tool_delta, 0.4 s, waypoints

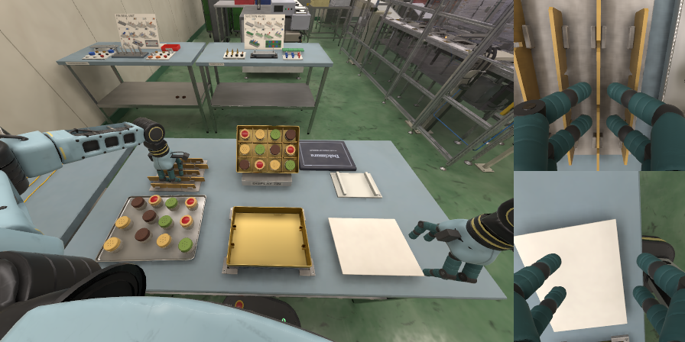R 426 456 114, 0 100 0, -17 0 -98, 70, tips 19 -43 131, 19 43 131, -19 43 131, -19 -43 131. L -328 540 425, 0 100 -1, -2 -1 -100, 14, tips 19 15 131, 19 -15 131, -19 -15 131, -19 15 131. Base. Head 15 50. Camera 1428, 0 77 64, 100 0 0

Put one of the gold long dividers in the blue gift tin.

R500499501500500501501t500500499i500500500m500500500r500500500 L500500507501500500501t500500500i500500499m500500499r500500499 B500500500 E499500
